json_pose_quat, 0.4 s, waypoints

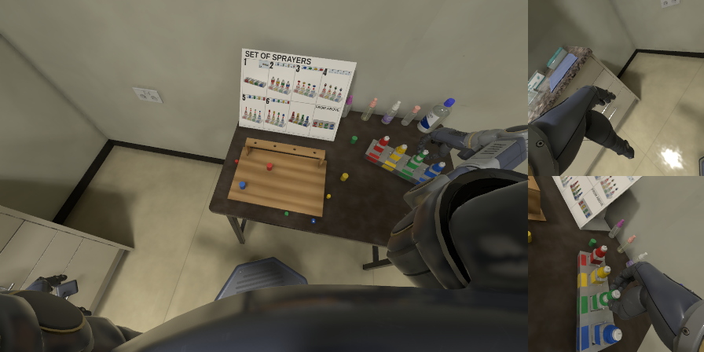R 390 -659 119, 3 1 -100, 98 17 3, 15, tips 14 31 124, 23 61 125, 5 61 125, -10 43 56, -22 42 51. L 180 430 165, 0 0 -100, -77 -64 0, 96, tips 15 12 123, 21 -106 124, 4 -106 125, -13 -107 122, -28 -104 102. Base. Camera 95 -16 743, 46 -10 -88, -21 -98 0
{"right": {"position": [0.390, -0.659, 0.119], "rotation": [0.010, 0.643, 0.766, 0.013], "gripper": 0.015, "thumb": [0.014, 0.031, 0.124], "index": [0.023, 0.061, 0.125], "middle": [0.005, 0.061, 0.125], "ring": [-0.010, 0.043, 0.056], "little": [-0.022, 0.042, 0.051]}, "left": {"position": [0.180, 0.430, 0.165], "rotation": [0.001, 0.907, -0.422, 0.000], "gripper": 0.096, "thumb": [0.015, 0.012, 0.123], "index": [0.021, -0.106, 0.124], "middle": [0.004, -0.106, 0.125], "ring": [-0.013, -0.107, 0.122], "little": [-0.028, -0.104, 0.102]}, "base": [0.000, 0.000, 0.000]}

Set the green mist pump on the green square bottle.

{"right": {"position": [0.390, -0.659, 0.113], "rotation": [0.009, 0.643, 0.766, 0.012], "gripper": 0.000, "thumb": [0.015, 0.050, 0.117], "index": [0.022, 0.051, 0.121], "middle": [0.005, 0.051, 0.121], "ring": [-0.010, 0.042, 0.056]}, "left": {"position": [0.180, 0.429, 0.165]}}
